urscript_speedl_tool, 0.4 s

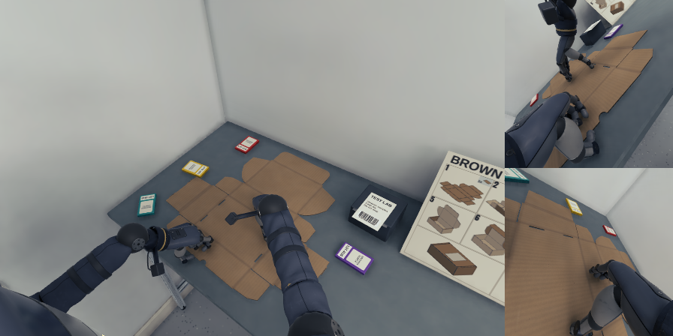R -37 790 576, 0 100 3, -20 -3 98, 96, tips 16 -9 122, 21 106 124, 4 105 125, -13 107 122, -28 104 102. L -226 806 485, 12 99 7, -85 14 -51, 14, tips 16 -27 107, 17 -67 108, 7 -44 74, -10 -40 66, -22 -39 59. Base. Camera 1655, -6 69 72, 100 9 0

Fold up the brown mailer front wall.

speedl(in_tool([0.002, 0.001, -0.001, 0.00, 0.00, 0.00]), a=5) # right
rq_move(1) # right
set_thumb([0.000, 0.000, 0.000]) # right
set_index([0.000, 0.000, 0.000]) # right
set_middle([0.001, 0.009, 0.000]) # right
set_ring([0.000, 0.000, 0.000]) # right
set_little([0.000, 0.000, 0.000]) # right
speedl(in_tool([0.001, 0.000, -0.002, 0.00, 0.00, 0.00]), a=5) # left
rq_move(255) # left
set_thumb([0.005, 0.000, -0.003]) # left
set_index([0.000, 0.000, 0.000]) # left
set_middle([0.000, 0.000, 0.000]) # left
set_ring([0.000, 0.000, 0.000]) # left
set_little([0.000, 0.000, 0.000]) # left
set_base([0.000, 0.000, -0.002])
